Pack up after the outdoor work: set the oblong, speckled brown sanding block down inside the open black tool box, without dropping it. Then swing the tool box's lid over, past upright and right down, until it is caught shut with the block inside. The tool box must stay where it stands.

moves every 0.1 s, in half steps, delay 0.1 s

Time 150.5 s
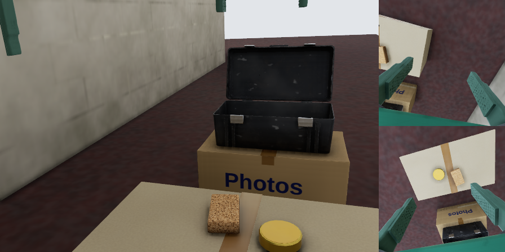C518 R526497379500600500405500532104e464469318 L415508395500600500405500532104e342473343

hold
R497512506
R493534516500498500497e496516501
R488564530e496528504 Le500498500
R482588541500496500495
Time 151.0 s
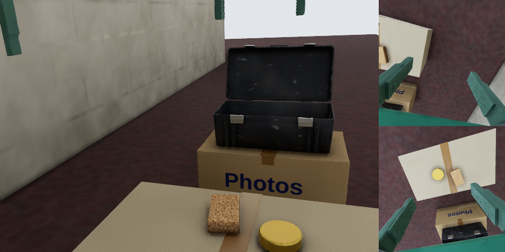C518 R525501381500600500405500531103e463471318 L415508395500600500405500532104e342473343

R478606548500496500500
R480610550501494499500e493548510 Le500498500
R480612550501494499500
R480614550501494499496
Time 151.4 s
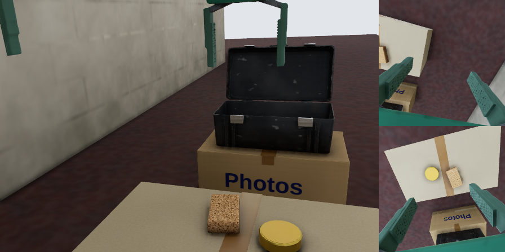C518 R522521390500600500404500528099e463480320 L415508396500600500405500532104e341473343

R481614548500494500500
R482612547501494501500
R482614547503494500500
R482616544501492499500
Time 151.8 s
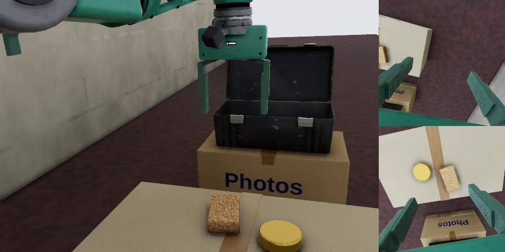C518 R518543400499600499403499525095e463486324 L415508395500600500405500532104e341473343

R482618541501490499500e503510523
R482616539501490499503
R486610531503490500500
R492596523503488500500
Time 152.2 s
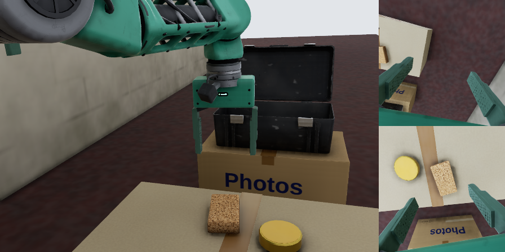C518 R514566408500600499402500519095e464488329 L415508395500600500405500532104e341473343

R497566511501490499497
R499532504
hold
hold
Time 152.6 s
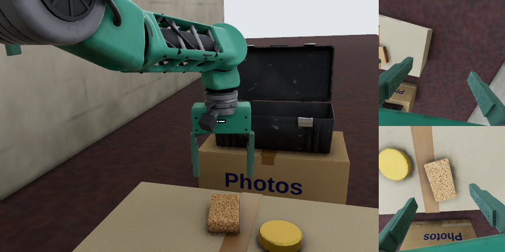C518 R513577410500600499401500514098e465489333 L415508395500600500405500532104e341473343

R501500499500500500506
hold
hold
hold
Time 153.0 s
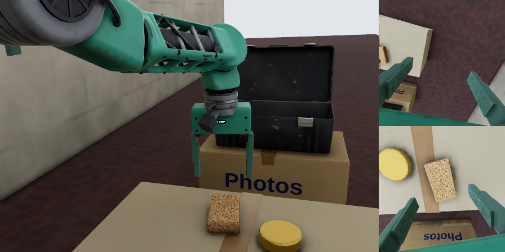C518 R514577410500600500401500514094e465489332 L415508395500600500405500532104e341473343

R500502500 L500502500
R500512500e499508499 L500512500e501514501
R500524500e499524499 L500524500e501528501
R500532500e499534499 L500532500e500536500
R500526500e499526499 L500524500e500526500
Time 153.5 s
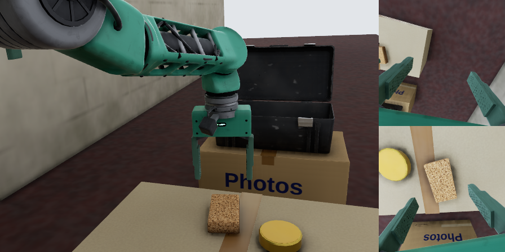C518 R514579410500600500401500514094e465491333 L415511395500600500405500532104e341475343

Le499510499
hold
hold
hold
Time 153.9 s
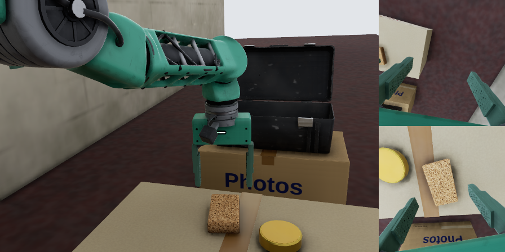C518 R514582410500600500401500514094e465494333 L415514395500600500405500532104e341478343

hold
R497522497503500500496
R496544499503500500491
R496564499
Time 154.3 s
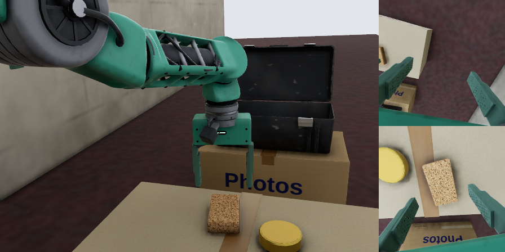C518 R514583410500600500401500514094e465495333 L415514395500600500405500532104e341478343

R499566501500500500473
R499560501
R501546501
R500526500
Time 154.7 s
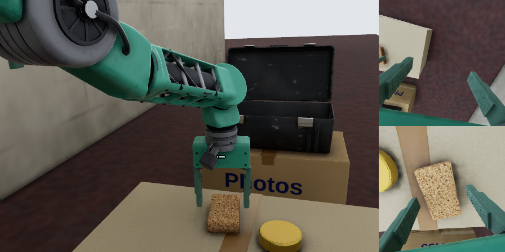C518 R513596410500600500401500514083e467495336 L415514396500600500405500532104e341479343

hold
hold
R500500500501500499460
R500500500500500500460
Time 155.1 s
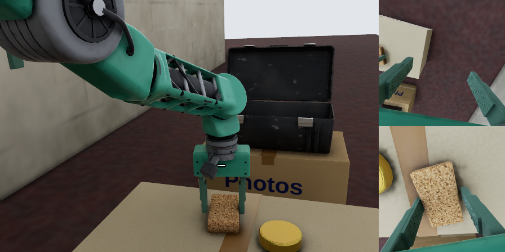C518 R513599410500600500401500514067e468494337 L415514395500600500405500532104e342478343

R500500500500500500460
hold
R500500500500500500460
R500500500500500500490
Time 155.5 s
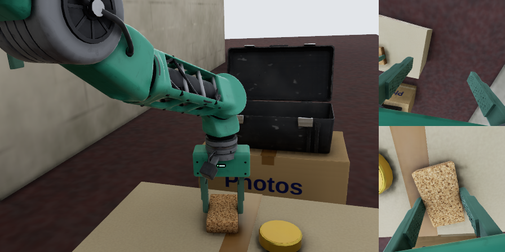C518 R513599410500600500401500514061e468494337 L415514395500600500405500532104e342478343

R500500500500500500490
R500500500500500500490
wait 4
R500478500
R500452500
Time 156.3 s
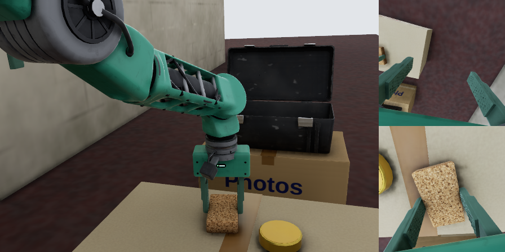C518 R513599410500600500401500514061e468494337 L415514395500600500405500532104e342478343

R501422501
R501404499
R500392500
R500390500
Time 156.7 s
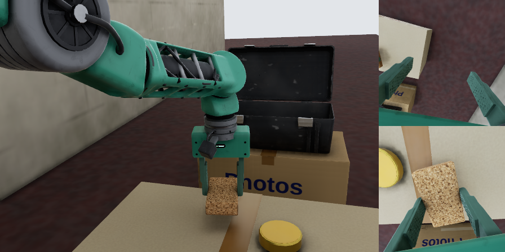C518 R513586410500600501401500514061e465495332 L415514395500600500405500532104e342478343

R500404500
R500422500
R501456499
hold
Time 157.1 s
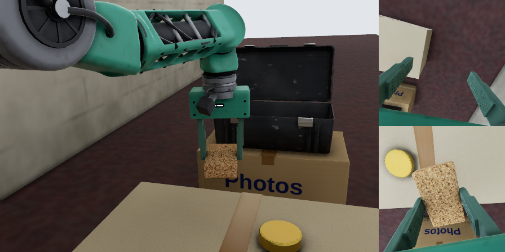C518 R513567409500600501401500514061e463494329 L415514395500600500405500532104e342478343

hold
hold
hold
B501498502
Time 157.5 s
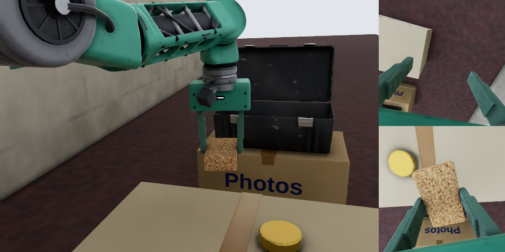C518 R513565409500600500401500514061e463494329 L415514395500600500405500532104e342478343

B503494508
B507487516
L504500501 B510479525
B514472533
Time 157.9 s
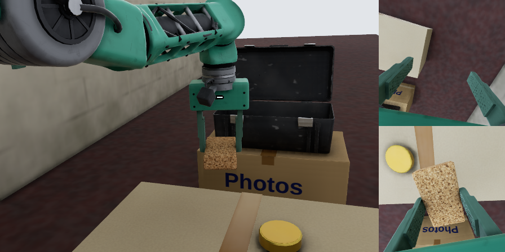C518 R513566414500600500401500511061e466494331 L416514397500600500404500529104e344479342

B518466541
B522460549
B525455556
B528450562
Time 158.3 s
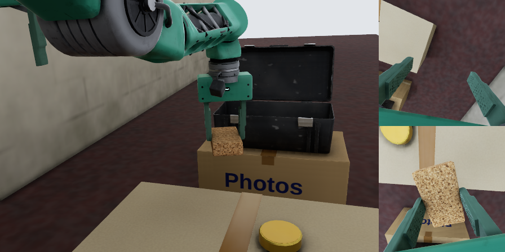C518 R517565432500600500400500498061e479494343 L423514402500600500401500517104e356479340

B530446567
B532443571
B534441574
R497500503501500501500 B536438578
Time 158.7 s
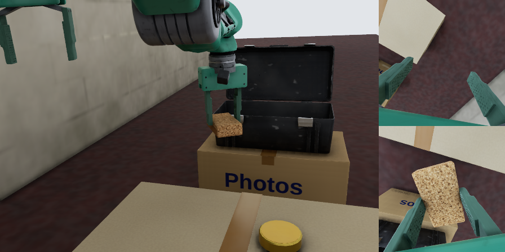C518 R518565461500600500402500478061e497494365 L431514414500600500400500497104e377479339

R499498504 B536437579
B537435581
B537436579
B537437579
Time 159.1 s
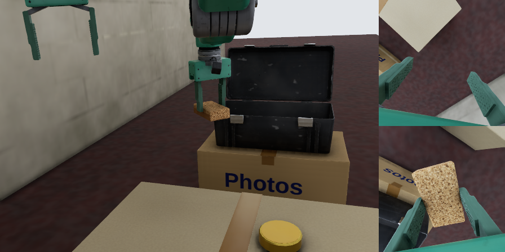C518 R512565495499600500410500456061e513494396 L438514428500600500403500474104e403479343

B535439577
B533442574
B531444570
B529448564
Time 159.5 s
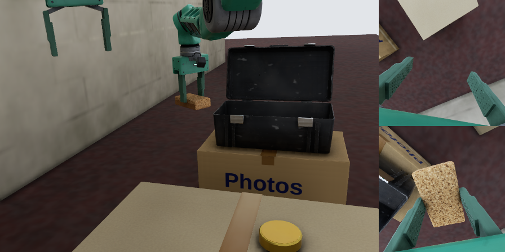C518 R498565525499600500422500437061e521494429 L441514444500600500412500453104e426479353

B526453558
B524457553
B520462547
B516469538
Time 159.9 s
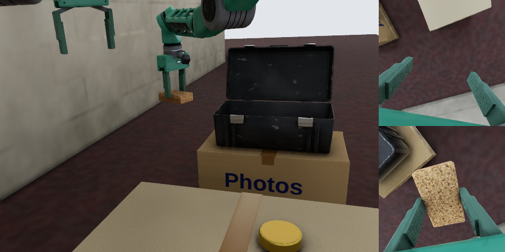C518 R483565545499600500434500425061e522494456 L441514456500600500421500439104e442479364

B513476530
B509483521
B505490513
hold
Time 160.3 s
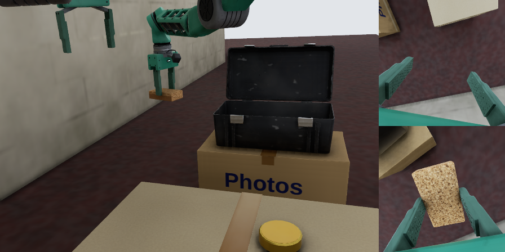C518 R475565554499600500440500420061e521494470 L440514461500600500426500433104e449479370

hold
hold
hold
hold
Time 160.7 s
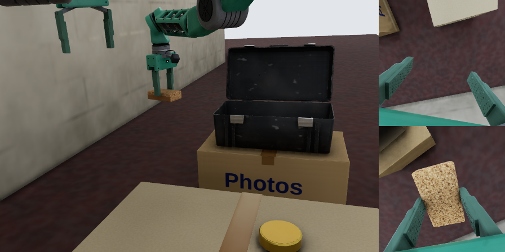C518 R474565553499600500440500420061e521494471 L439514460500600500426500433104e450479371

R523498502500498500500
R550500501500494500500
R585504498500490500500
R605502498500488500500
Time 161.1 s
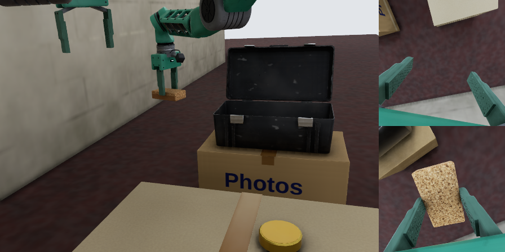C518 R480565553499600500442500418061e523495469 L439514461500600500426500433104e450479371

R617502499499488499500
R619500501499488499500
R617502502500488497500
R616502501501488499500
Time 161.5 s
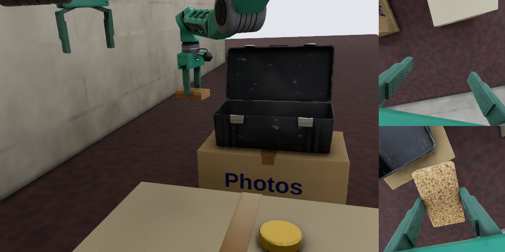C518 R503565553499600500449499414061e530497464 L440514461500600500426500433104e450479371

R616502498501486499500
R617502499500486500500
R619502501499486499500
R616504501500488497500
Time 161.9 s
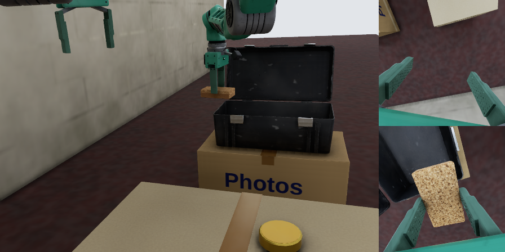C518 R526566553499600500458500409061e536498459 L439514461500600500426500433104e450479371

R612514502500486497500
R606532499500486497500
R589562500500490500500
R565584502501494499500
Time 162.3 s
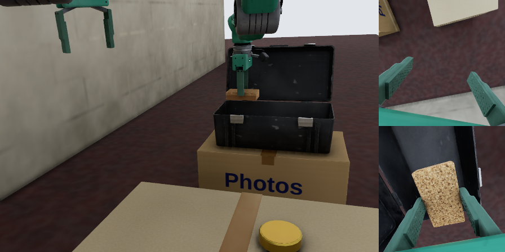C518 R547570553500600500466500406061e539498459 L439514461500600500426500433104e450479371

R537606499
R514612500501500499500
R501608499
R499598501
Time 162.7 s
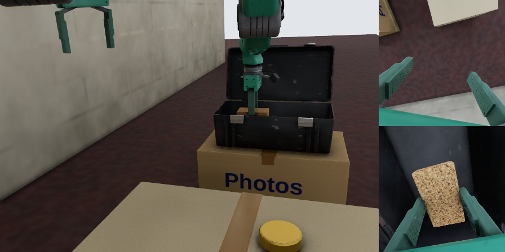C518 R554590553500600499468499405061e541500463 L439514461500600500426500433104e450479371

R497574503
R497552503
R499528501
hold
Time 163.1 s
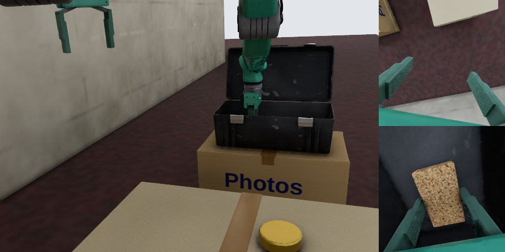C518 R554604553500600500468500405061e542501468 L440514461500600500426500433104e450479371

hold
hold
hold
R499502501
R499506501
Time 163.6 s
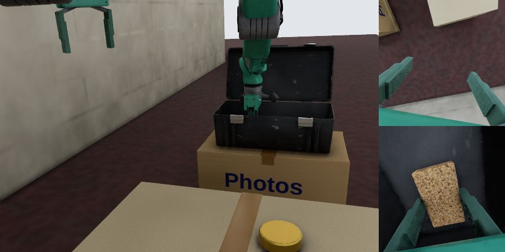C518 R554605553500600500467500405061e542501468 L439514461500600500426500433104e450479371

R500512500
R500512500
R500512500
R499512501
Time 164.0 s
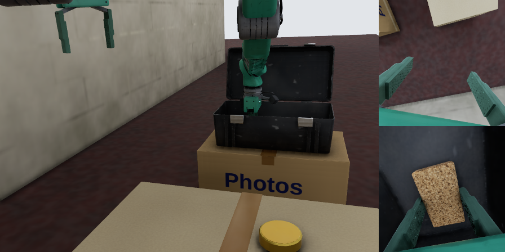C518 R554607553500600500467500405061e542501469 L439514461500600500426500433104e450479371

R500514500
R500512500
R500512500
R499500499
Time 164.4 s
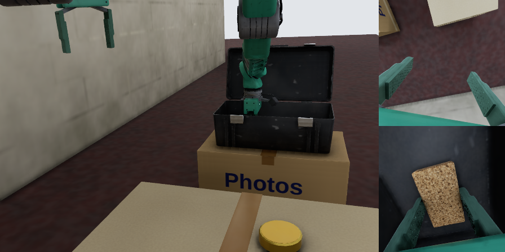C518 R554609554500600500467500405061e543501471 L440514461500600500426500433104e450479371

R499500496
R499500496
hold
hold
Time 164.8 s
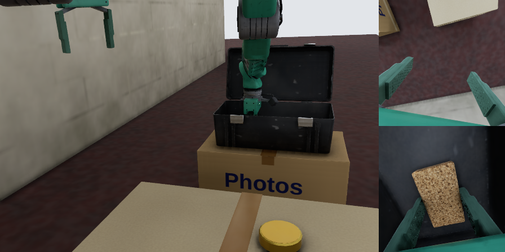C518 R554608553500600500467500405061e542501470 L439514461500600500426500433104e450479371

hold
R500500500500500500521
hold
hold
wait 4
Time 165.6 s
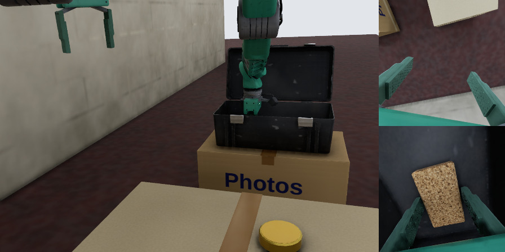C518 R554609553500600500467500405073e543501470 L439514461500600500426500433104e450479371

hold
hold
hold
R501476499
R501448499
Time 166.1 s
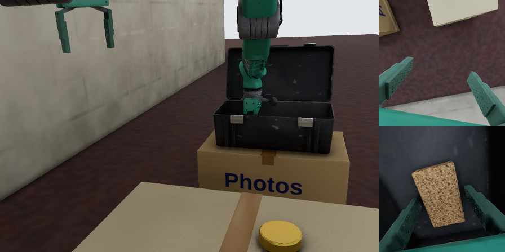C518 R554608553500600500467500405082e543501470 L439514461500600500426500433104e450479371

R500414500
R500394500
R500380503
R503378503
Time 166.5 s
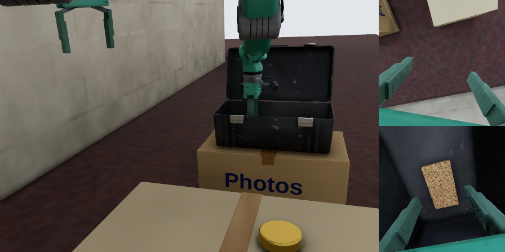C518 R554591553500600501467501405082e542501464 L439514461500600500426500433104e450478371

R509380506
R513382507
R519382512
R524382515
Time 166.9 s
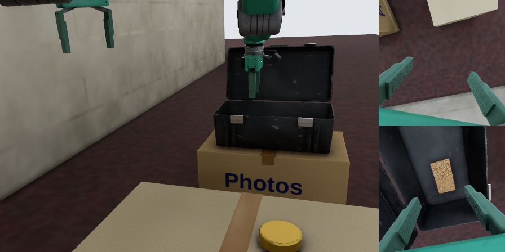C518 R556568554500600501468501405082e541498460 L439514461500600500426500433104e450478371

R530380521
R536384523
R537386525
R540386528
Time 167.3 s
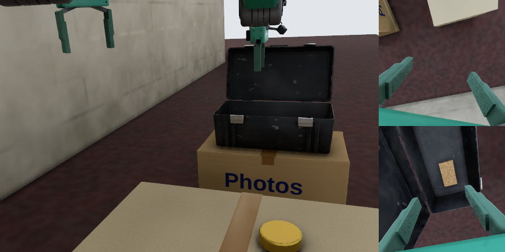C518 R562545558500600501467501405082e543493464 L439514461500600500426500433104e450479371

R543394536
R549402550e525438563 Le500502500
R555422570
R560442585
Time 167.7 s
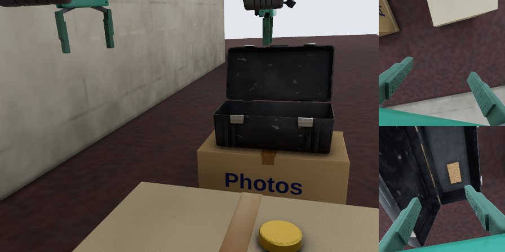C518 R571525566500600500467500405082e547484475 L439514461500600500426500433104e450479371

R561472595
R557488599
R551504591e534438583 Le500502500
R540506574
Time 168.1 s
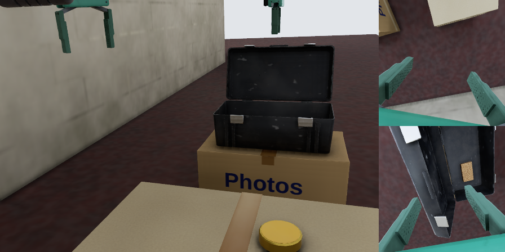C518 R582519584500600499468499405082e554471493 L440514461500600500426500433104e450479371

R523506545
hold
hold
hold
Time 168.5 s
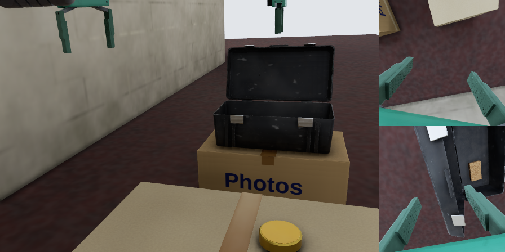C518 R586519592500600500467500405082e558463502 L440514461500600500426500433104e450479371

hold
hold
hold
R500502503
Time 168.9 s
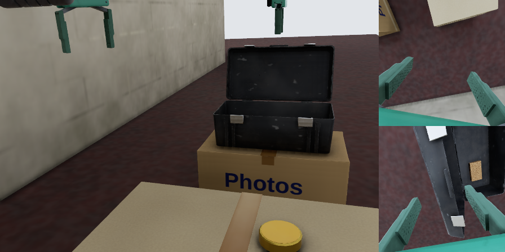C518 R586520592500600500467500405082e558464502 L440514461500600500426500433104e450479371

hold
hold
hold
R501526499500500500496
R504556496500500500490
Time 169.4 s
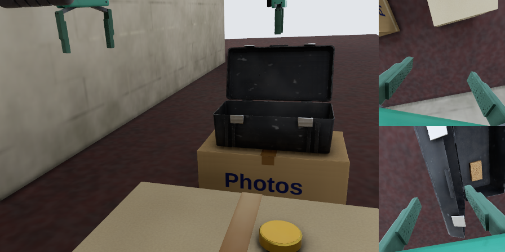C518 R586520592500600500467500405082e558464502 L439514461500600500426500433104e450479371

R504580493
R504576496500500500483
R503568500
R500554500503500500489
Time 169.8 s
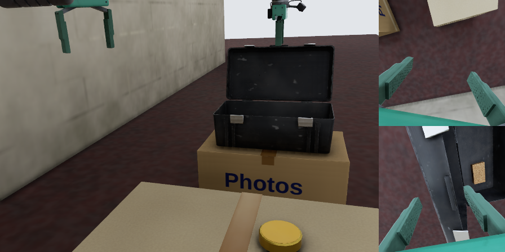C518 R587533591500600500468500405074e558468502 L439514461500600500426500433104e450479371

R496532490504500499500
R491512472507500498500
R485492455513500496500
R479486438517500494500
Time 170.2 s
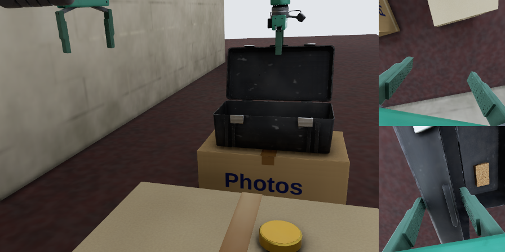C518 R586539590501600502468503405064e557473498 L440514461500600500426500433104e450479371

R475488425521500493500e464586390
R472492420522500491505 Le500498497
R472498417525500491500
R470502416528500491512
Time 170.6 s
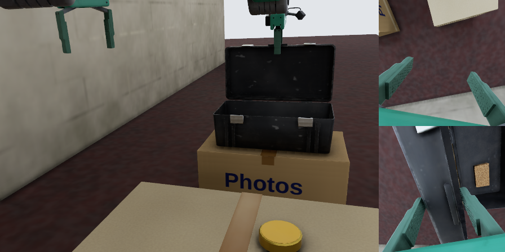C518 R582536578506598517468518407064e550489477 L440514461500600500426500433104e450479371

R472512414528500491500
R470518413528500491519
R470530416530500490500
R472538420530500490512
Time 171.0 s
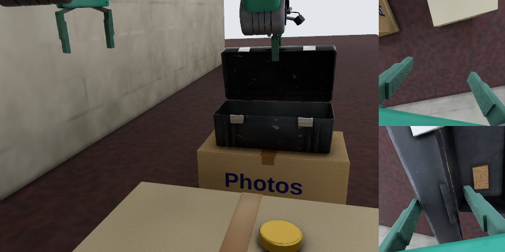C518 R577537561513592537470539413081e541499450 L440514461500600500426500433104e450479371

R473546427528500491500
R478550434528500491500
R481558442525500491500
R484556451525500491500
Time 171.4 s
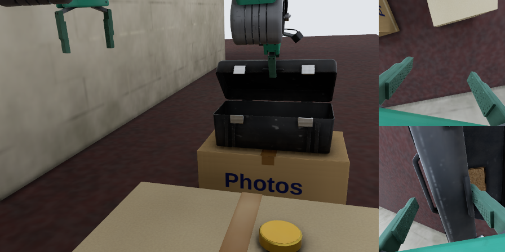C518 R572546547519582554473557422093e533500422 L439514461500600500426500433104e450479371

R485558458521500493500
R487556462517500494504
R490550470511500497500e491500461
R493546479507500498500
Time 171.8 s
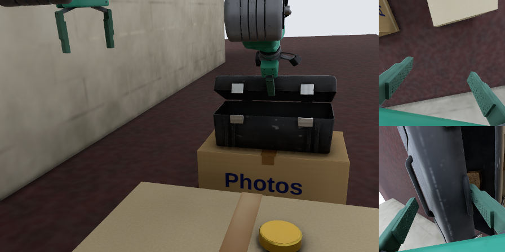C518 R568557537523573565476569431093e529497406 L439514461500600500426500433104e450479371

R494542486
R494536486501500499503
R494532486500500500496
R494526486
